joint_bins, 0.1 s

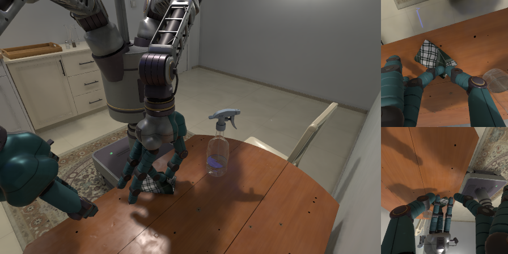R joints 28 59 -32 47 29 84 123, 684 -638 923, -2 42 -91, -99 -10 -2, 55, tips 0 -43 232, 37 164 207, 0 41 235, -37 161 210. L joints -26 86 28 51 -52 64 -42, 704 -376 836, 4 -2 -100, 23 97 -1, 0, tips 0 16 232, 37 -138 227, 0 -12 236, -37 -130 230. Torso joints 119. Camera 1115 -720 1354, -56 64 -53, 74 67 2

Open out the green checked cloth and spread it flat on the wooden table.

128 128 128 128 128 128 128 70 128 128 128 128 128 128 128 128 128 128 128 128 130 128 133 129 123 131 130 0 128 128 128 128 128 128 128 128 128 128 129 129 129
